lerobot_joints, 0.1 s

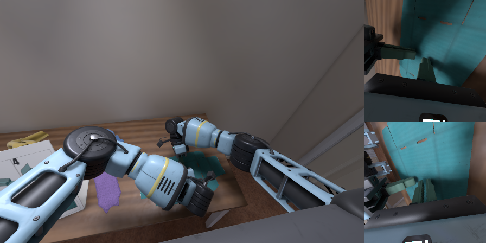R joints 85 5 -79 54 87 -107 -46, 453 -59 23, -57 -6 -82, 81 9 -58, 8. L joints 103 -9 -122 101 43 -87 43, 401 -61 21, 61 8 -79, -78 -10 -62, 0. Torso joints 446. Base. Camera 174 -14 585, 72 -12 -68, -17 -99 0
{"right_j1.pos": 84.9, "right_j2.pos": 5.4, "right_j3.pos": -78.6, "right_j4.pos": 54.3, "right_j5.pos": 87.1, "right_j6.pos": -106.9, "right_j7.pos": -46.3, "right_grip.pos": 7, "left_j1.pos": 103.0, "left_j2.pos": -9.2, "left_j3.pos": -122.1, "left_j4.pos": 101.1, "left_j5.pos": 43.1, "left_j6.pos": -86.8, "left_j7.pos": 43.0, "left_grip.pos": 0, "t1.pos": 445.7, "forward.pos": 0.0, "left.pos": 0.0, "turn_left.pos": 0.0}

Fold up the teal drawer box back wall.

{"right_j1.pos": 86.2, "right_j2.pos": 8.8, "right_j3.pos": -77.8, "right_j4.pos": 62.6, "right_j5.pos": 84.2, "right_j6.pos": -103.6, "right_j7.pos": -42.7, "right_grip.pos": 37, "left_j1.pos": 102.8, "left_j2.pos": -9.3, "left_j3.pos": -122.3, "left_j4.pos": 100.8, "left_j5.pos": 42.9, "left_j6.pos": -86.5, "left_j7.pos": 43.0, "left_grip.pos": 0, "t1.pos": 446.3, "forward.pos": -0.1, "left.pos": -0.1, "turn_left.pos": 0.0}
